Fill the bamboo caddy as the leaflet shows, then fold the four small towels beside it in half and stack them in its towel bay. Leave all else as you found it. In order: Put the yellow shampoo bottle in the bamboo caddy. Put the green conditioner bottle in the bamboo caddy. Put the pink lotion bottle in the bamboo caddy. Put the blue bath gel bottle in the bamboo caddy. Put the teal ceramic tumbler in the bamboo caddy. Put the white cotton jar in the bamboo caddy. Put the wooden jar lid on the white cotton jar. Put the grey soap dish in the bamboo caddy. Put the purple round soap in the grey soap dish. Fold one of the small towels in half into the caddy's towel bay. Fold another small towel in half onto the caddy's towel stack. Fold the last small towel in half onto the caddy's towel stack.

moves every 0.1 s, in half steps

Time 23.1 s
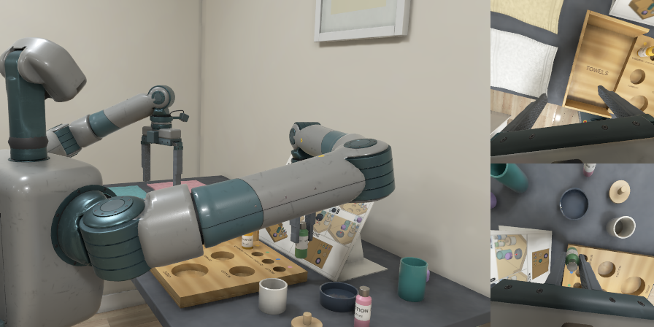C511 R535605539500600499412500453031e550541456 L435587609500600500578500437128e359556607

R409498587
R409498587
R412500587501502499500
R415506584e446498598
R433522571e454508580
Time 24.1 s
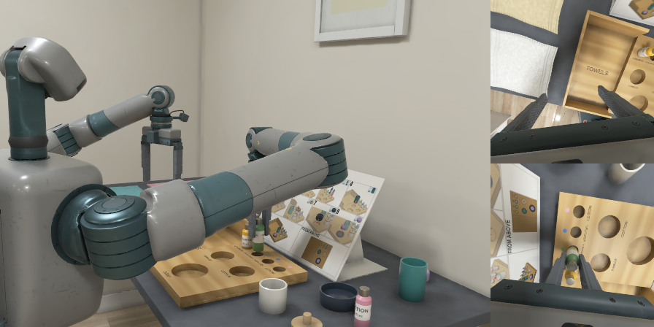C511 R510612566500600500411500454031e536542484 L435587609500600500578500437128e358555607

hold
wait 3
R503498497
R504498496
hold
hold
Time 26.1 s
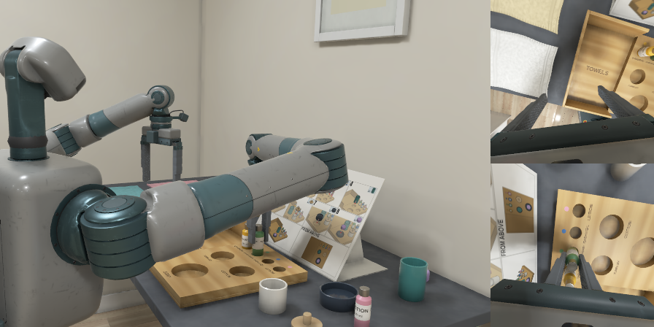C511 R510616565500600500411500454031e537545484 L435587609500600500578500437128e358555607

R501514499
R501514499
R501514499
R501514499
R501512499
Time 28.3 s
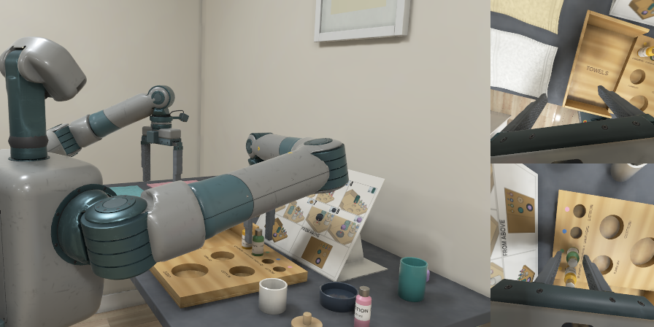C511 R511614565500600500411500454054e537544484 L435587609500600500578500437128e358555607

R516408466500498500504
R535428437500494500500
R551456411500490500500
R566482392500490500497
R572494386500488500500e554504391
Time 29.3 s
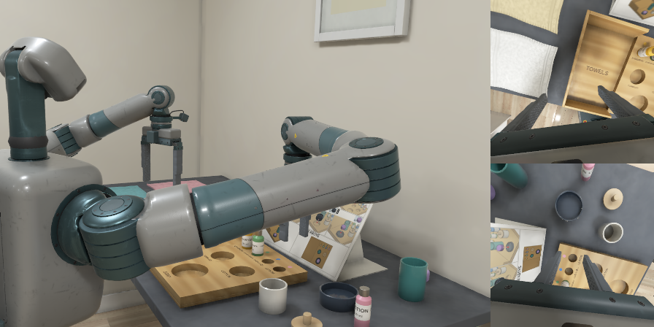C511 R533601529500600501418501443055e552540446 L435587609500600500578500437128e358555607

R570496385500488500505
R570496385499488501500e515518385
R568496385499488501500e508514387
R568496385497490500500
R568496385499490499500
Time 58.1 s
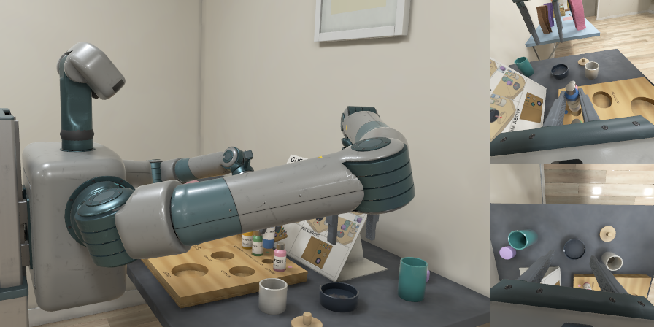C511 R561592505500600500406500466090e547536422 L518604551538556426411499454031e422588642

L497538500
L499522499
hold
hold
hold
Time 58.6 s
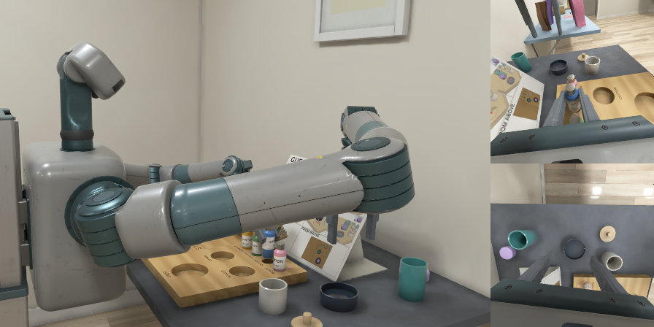C511 R561592505500600500406500466090e547536422 L518609551538556426411500454031e421590642

hold
L499500499
L500502494
L501506493
L503508491
L501510493
L500512497
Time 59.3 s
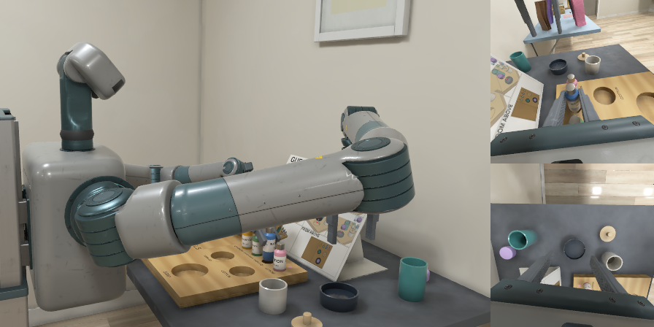C511 R561592505500600500406500466090e547536422 L519611550538556426411500454031e422591641

L499512499
L499514499
L499512499
L499514499
L499512499
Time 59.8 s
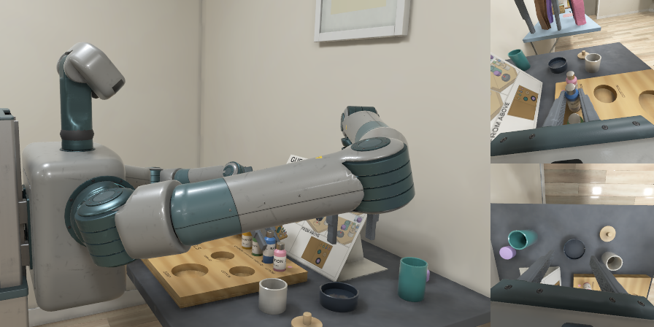C511 R561592505500600500406500466090e547536422 L519614550538556426411500454031e421593641

L499514499
L499514499
L497514500
L497512500
L499512499
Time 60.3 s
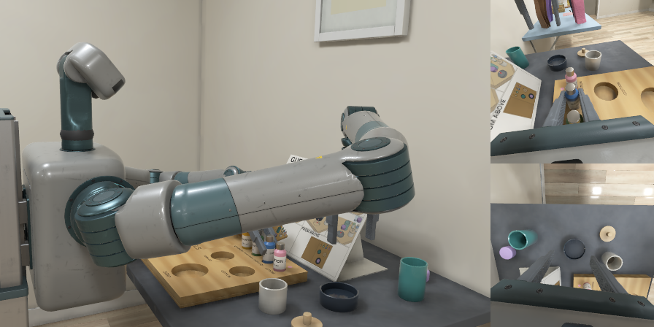C511 R561592505500600500406500466090e547536422 L519617550538556426411499454031e421595641

L499510499
L499498499
hold
hold
hold
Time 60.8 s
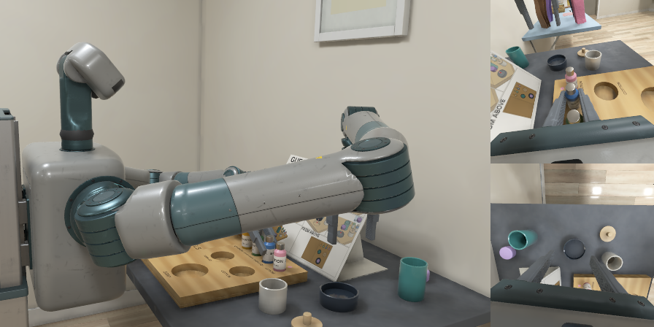C511 R561592505500600500406500466090e547537422 L519617550538556426411500454031e421595641

hold
hold
L499498499500500500519
hold
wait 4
R503498500500498500500 L499492499
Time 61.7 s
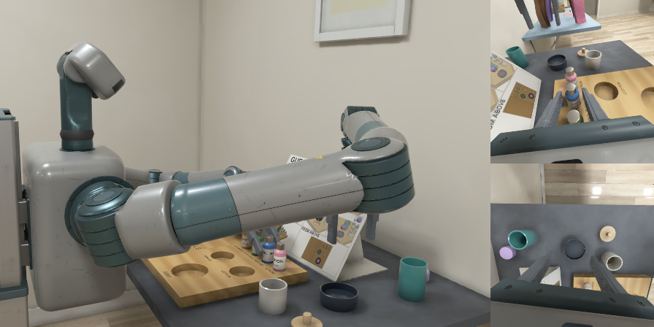C511 R561592505500600500406500466090e547536422 L519617550538556426411499454050e421595641

R507500501500494500500 L499484499
R516500504500486500500 L499468499
R526502505500478500504 L499452499
R538502509500468500500 L497432500
R548504513500460500500 L496418504501500501500
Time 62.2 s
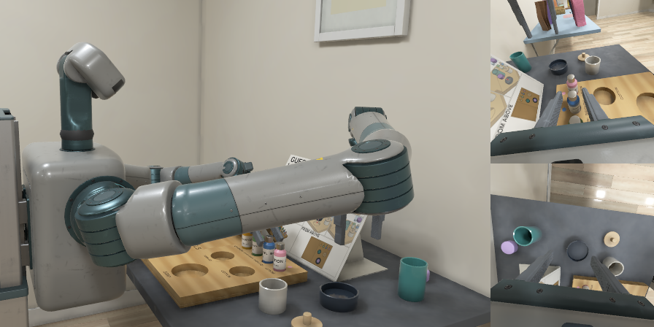C511 R566593507500600500412500453094e547538424 L519609550538556426411500454050e422592641

R553504514500458500500 L491420516503494506500
R550506514501462499500 L482430533505486510504
R544504512501468499500 L472448556507476515500e465440522
R537506510501472499500 L461462576509470520500e444438527
R533504512501474499500 L454474586511466524500
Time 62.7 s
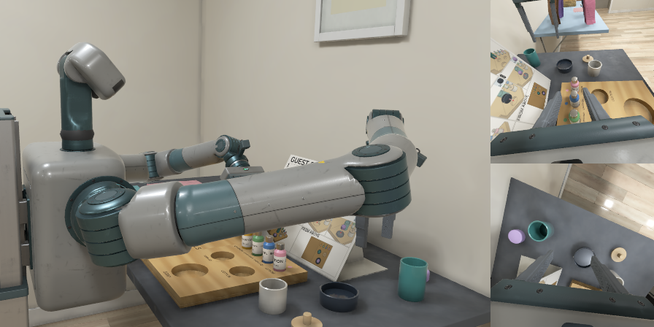C511 R576594509499600500426500432094e548540429 L514597560542562434419494442054e418580645

R533504512499476499500 L450480593511464527500
R536504512499476499500 L452482595511464527500
R536506512499478499500 L450482596511462527500
R534506510501476499500 L450482596511464527500
R533506509501478499504 L449480595511462527500
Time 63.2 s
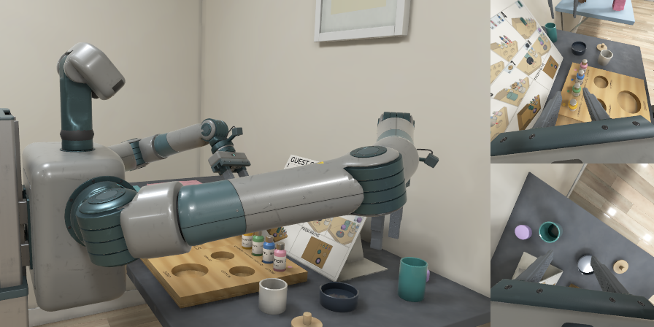C511 R583596512500600499437499422094e549541435 L505594578545574449437486424054e404570649

R533506509501476499500 L449482595511464527500
R531508510500476500497e499508524 L449482595512462525504e456458505
R530508512500476500500e499504533 L447484596513464527500
R529506511500478500500e499504533 L447486593512462528500
R527508509501482499500 L449490586511462527500
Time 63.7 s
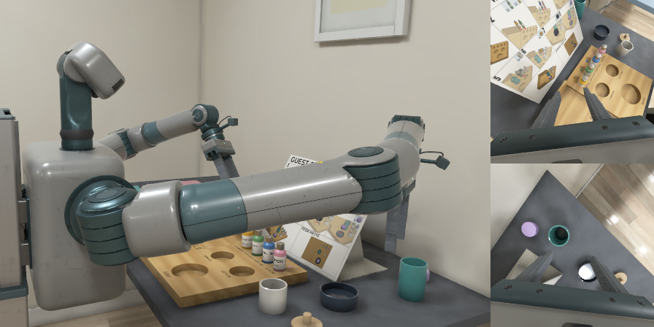C511 R590597515499600500453500412095e549542440 L494590600540586469465483408058e394563650

R526506508500484497500 L453492582508462527500
R526508508500486497500 L454496578508462527500
R523508508500486500500 L454498578508462527500
R523510508500488500500 L453498576508462527500
R521510507500488500500 L452500573508462527500
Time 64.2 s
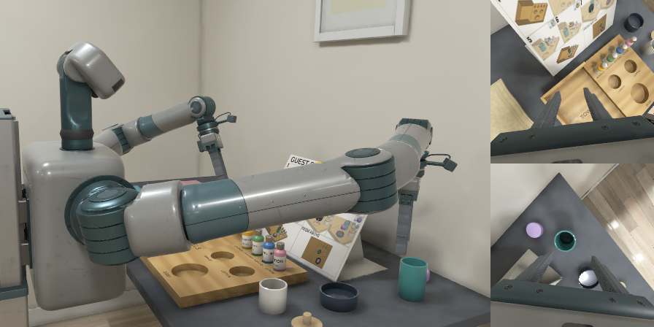C511 R595599517499600500462500408095e549544445 L485590616530594483494484402058e389559650

R521508507501488499500 L452500573508462527500
R520508508501486499500 L452500573508462527504e499484499
R521508507501486499500 L451498575509462528500e499480499
R519508507500486500500 L452498573511462527500e501482499
R519508507500488500500 L452498573509462525500
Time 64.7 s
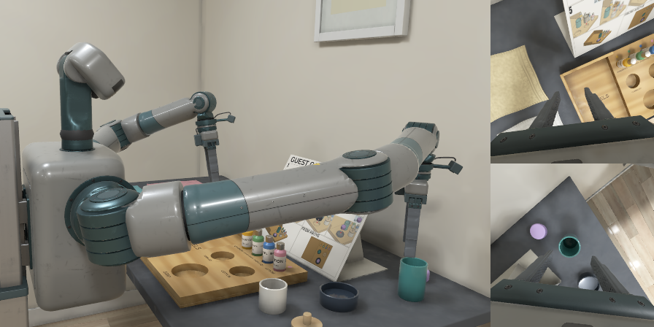C511 R600601519499600500471500404095e549545450 L475591632515599494524491403062e387556650

R519510507500488500500 L452498571509462525500
R517508505500490497500 L456498563506466522500
R513508504500490497500 L463496550506472520500e507486498
R509504503 L474496536505480515503e507484498
R506502500500496500500 L481496523505486510500e504484498
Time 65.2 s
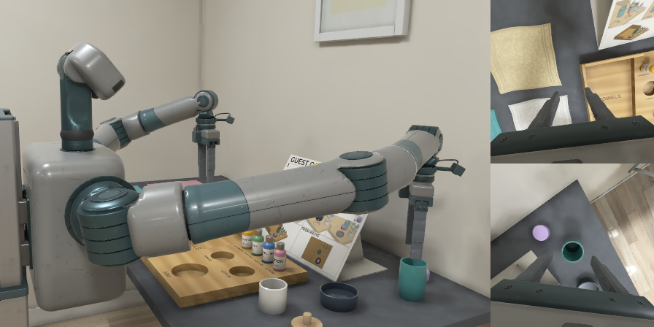C511 R603603520500600500478500403095e548547454 L468591644502600499544499410065e387553650

L490498510503492506495e504486498
L496498504e506496500
Le506498500
hold
hold
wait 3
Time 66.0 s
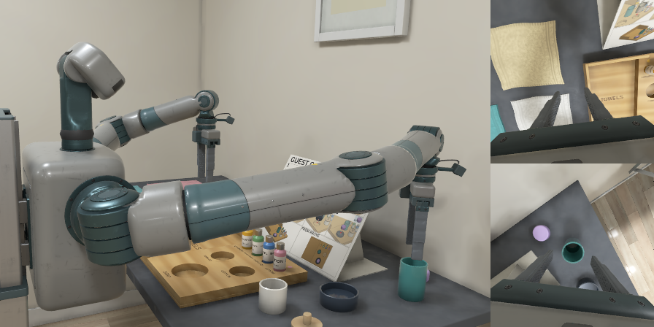C511 R603603520500600500478500402095e548547455 L467591645500600500546500411060e387552650

R500506497500498500503
R498516496500498500495
R500536494500500500494
R500552494500500500496
R501564493
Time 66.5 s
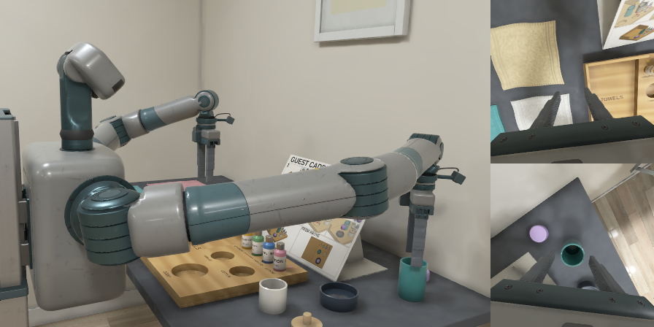C511 R603609520500600499479500402086e549549455 L467591645500600500546500411060e387552650

R500566494
R500554494
R498538496
hold
R497506497501500499503
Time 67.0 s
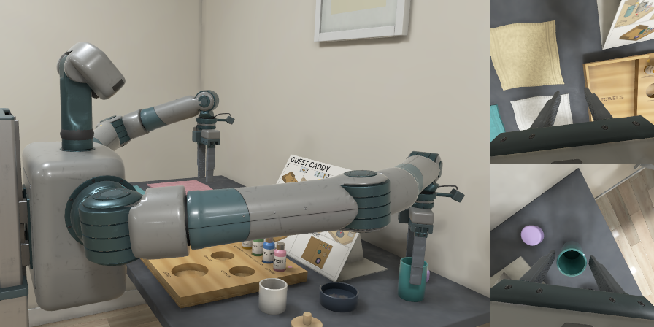C511 R604619519500600499479499402087e550555453 L467591645500600500546500411060e387552650

hold
R500500497501500499495
hold
hold
hold
hold
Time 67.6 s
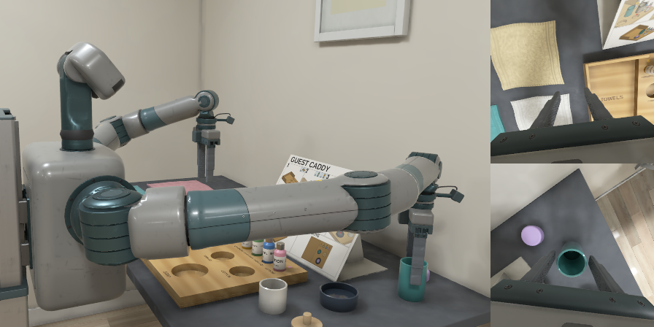C511 R604619519501600500479500402084e550555452 L467591645500600500546500411060e387552650

R497498497500500500494
hold
R497498497500500500494
hold
R500498497501500501494
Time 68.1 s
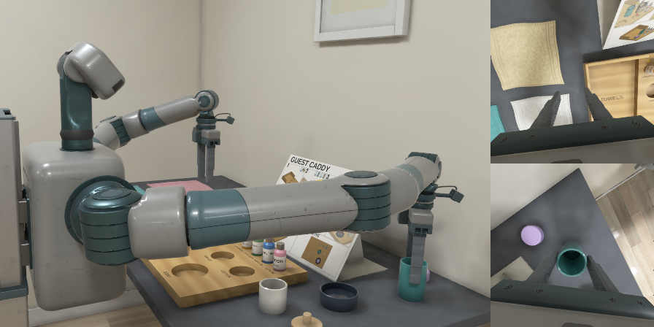C511 R603619519501600500479500402065e550555452 L467591645500600500546500411060e387552650

hold
R500498497500500500494
hold
R497498497500500500494
hold
hold
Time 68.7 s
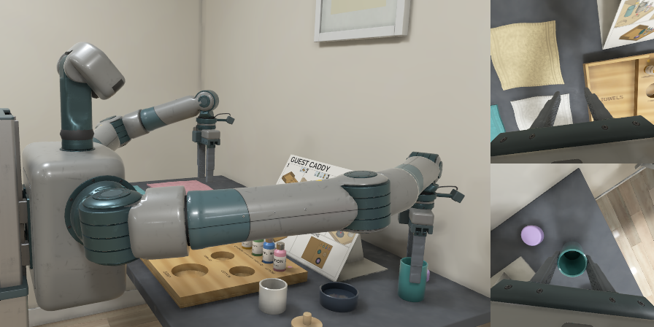C511 R604619519500600500479500402063e550555453 L467591645500600500546500411060e387552650

hold
R497490497
R497478497
R496456496
R490436496
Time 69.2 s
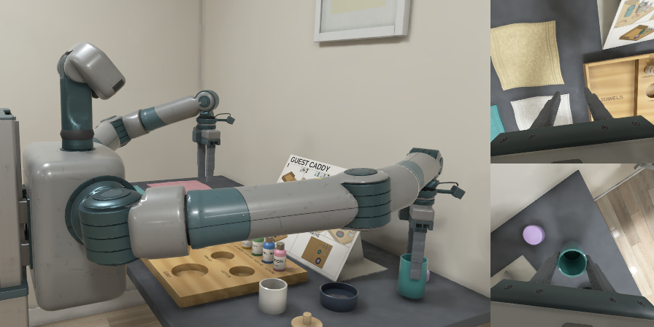C511 R603615519500600500479500402063e550554452 L467591645500600500546500411060e387552650

R474414492
R454406484
R424422475
R397450466
R379474462
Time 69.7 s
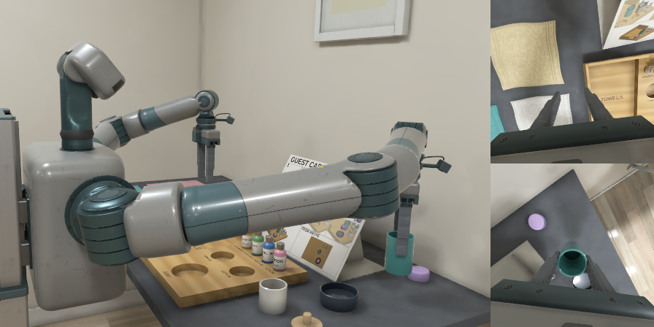C511 R591601516501600500479500402063e550545443 L467591645500600500546500411060e387552650

R372486461e499490417
R368488468e497488434
R366492475
R364494487
R364496495
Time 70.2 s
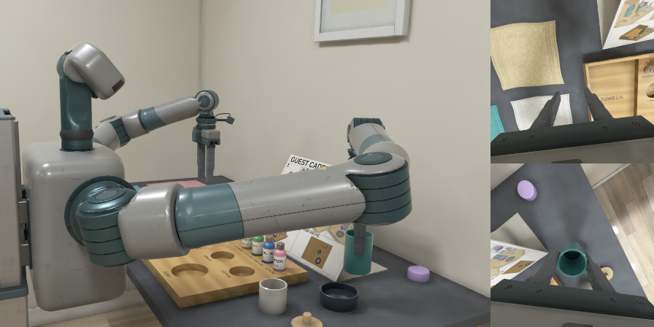C511 R564599511501600500479501402063e549543428 L467591645500600500546500411060e387552650

R364496504
R366498511
R366498513e498484523
R365498515e497478533
R365498515
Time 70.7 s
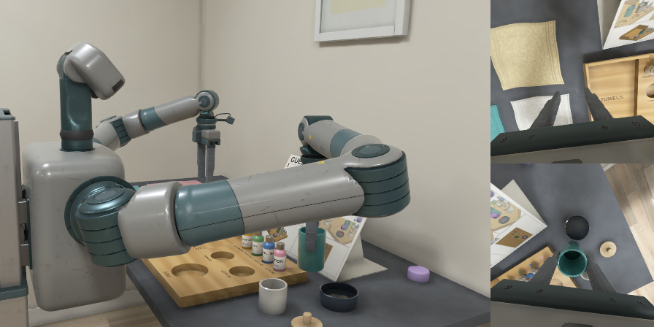C511 R537599514501600500479500402063e548540429 L467591645500600500546500411060e387552650

R365498518
R368500526
R371502537
R381504556
R392504574e483480616
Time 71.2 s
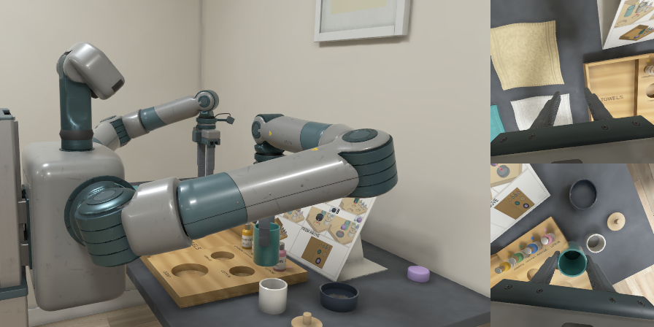C511 R511599522500600500479500402063e547536443 L467591645500600500546500411060e387552650

R408504592e477484629
R419506603e471490632
R429506609e465492630
R432508612
R435510612
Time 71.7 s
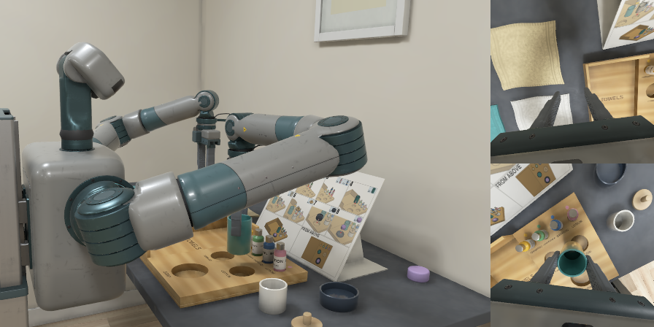C511 R495601544500600499479499402063e541532469 L467591645500600500546500411060e387552650

R438516609
R449530589
R461540568
R477540542
R486530523
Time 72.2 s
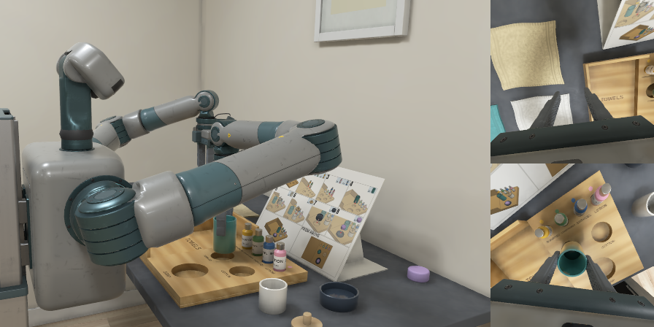C511 R487608560500600500479500402063e534536489 L467591645500600500546500411060e388552650

R493516510
hold
hold
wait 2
R498500496
R497504494
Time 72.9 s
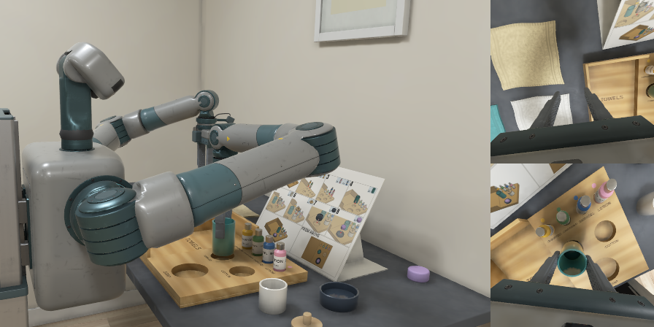C511 R486609561500600500479500402063e533538490 L467591645500600500546500411060e387552650

R494508494
R496510496
R497510497
R498512496
R500512497
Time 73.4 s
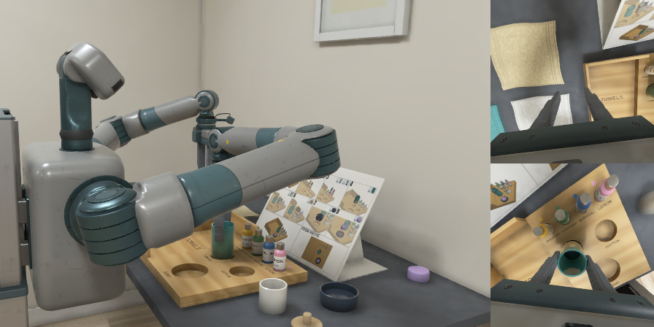C511 R486612561500600500479500402063e534539491 L467591645500600500546500411060e387552650

R500512497
R499512499
R497512497
R497512497
R500512497
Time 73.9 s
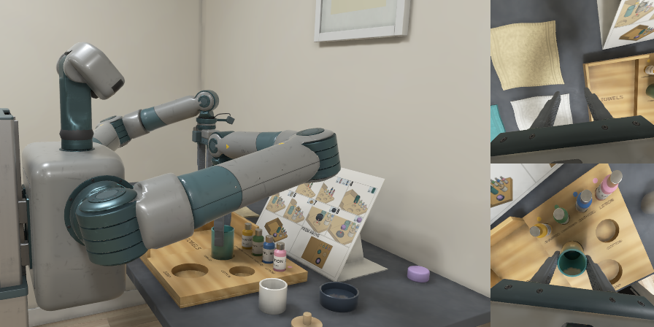C511 R486615560500600500479500402063e534541491 L467591645500600500546500411060e387552650

R500512497
R500514497
R500510497
R500498497
hold
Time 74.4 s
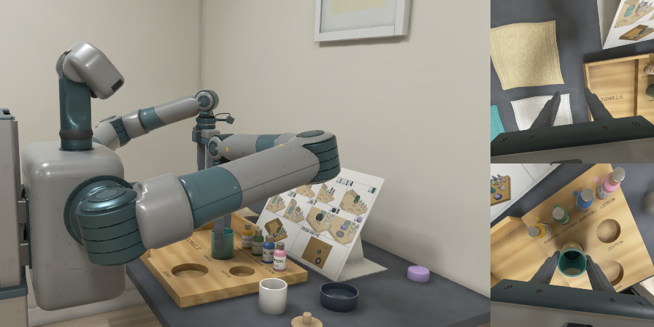C511 R486616561500600500479500402063e534542491 L467591645500600500546500411060e387552650

hold
hold
hold
hold
R499498499500500500521
hold
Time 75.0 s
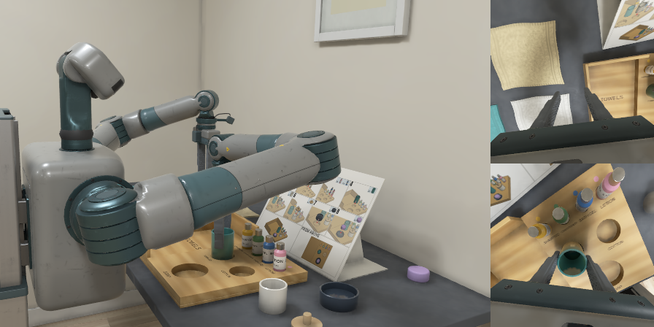C511 R486616561500600500479500402078e534542491 L467591645500600500546500411060e387552650

hold
hold
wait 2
R500490497
R498478496
R498456496
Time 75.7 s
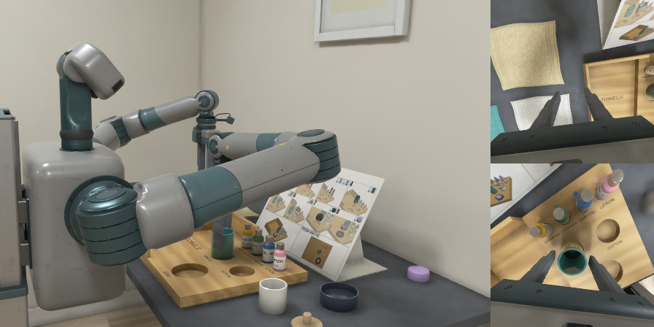C511 R486615561500600500479500402084e534541491 L467591645500600500546500411060e387552650

R501438493
R511426474
R523424450500500500505
R537446420
R550470398
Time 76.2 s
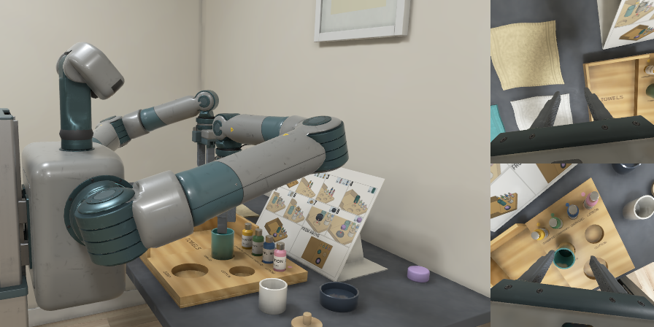C511 R490602552500600500479500402089e536534483 L467591645500600500546500411060e387552650

R558492384
R560500378e545504377
R560500378499500499500
R560500378499500499505
R560500378
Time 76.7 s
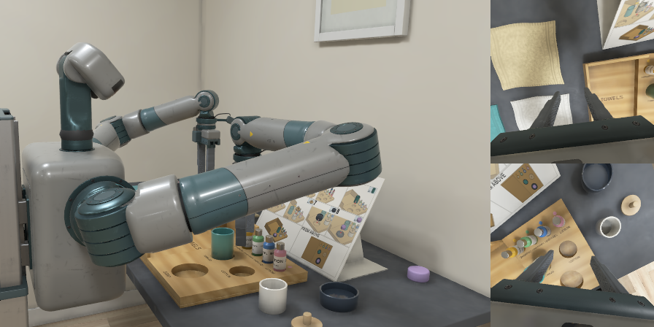C511 R501602530500600501479501402093e545534458 L467591645500600500546500411060e387552650

R560504378
R559514380e516526364
R558526384e511532367
R548538403
R536546424499500499503
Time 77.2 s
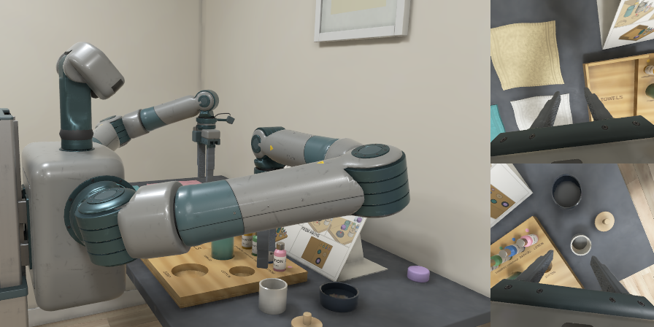C511 R514606505500600501479501402094e548540429 L467591645500600500546500411060e387552650

R523542450
R513530469499502499496
R508516483
R503506491500500500500
hold
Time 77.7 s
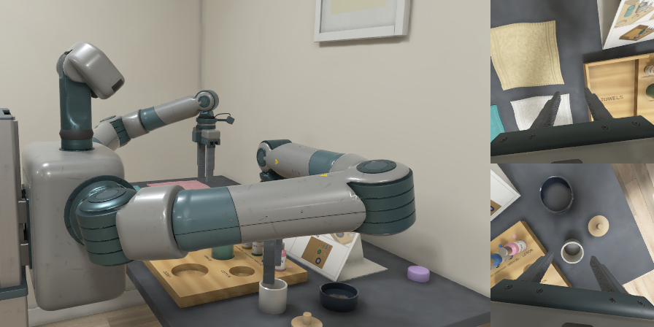C511 R516611500501600500478500402092e549545422 L467591645500600500546500411060e387552650

hold
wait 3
R500504497
R500514497500500500496
R500530497
R503544497500500500494
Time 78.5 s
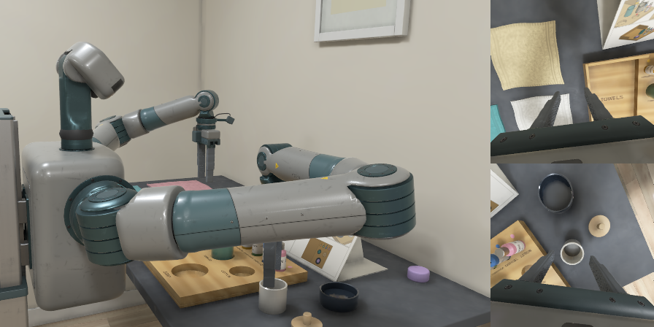C511 R516613500500600500479500402088e549547422 L467591645500600500546500411060e387552650

R503554497500500500497
R501556496
R500546497e503526503
R500532497
R500516497500502500500
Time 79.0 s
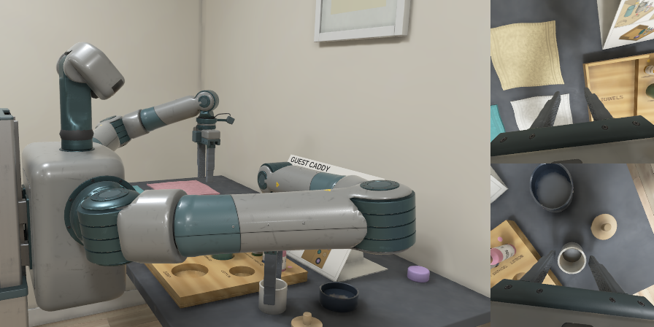C511 R517624500500600500479500402085e550553422 L467591645500600500546500411060e387552650

hold
hold
hold
R499500499500500500494
hold
hold
